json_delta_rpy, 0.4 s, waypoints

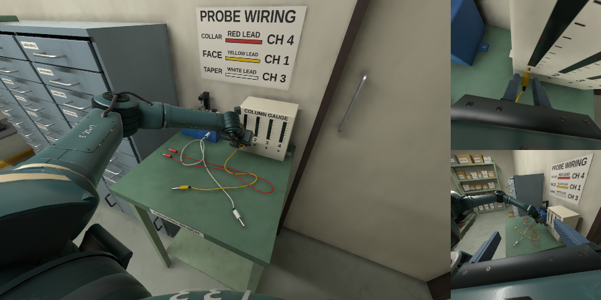R 438 -159 1172, 12 98 -12, 98 -10 15, 110. L 657 286 880, 63 7 -77, 11 -99 0, 27. Base. Head 30 38. Camera 104 44 1312, 68 40 -62, 51 -86 0

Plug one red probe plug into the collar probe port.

{"right": {"position": {"x": 0.1, "y": 0.0, "z": 0.3}}, "left": {"position": {"x": -21.9, "y": 32.8, "z": 40.7}, "rotation": {"roll": 0.0, "pitch": 0.0, "yaw": 15.4}}}
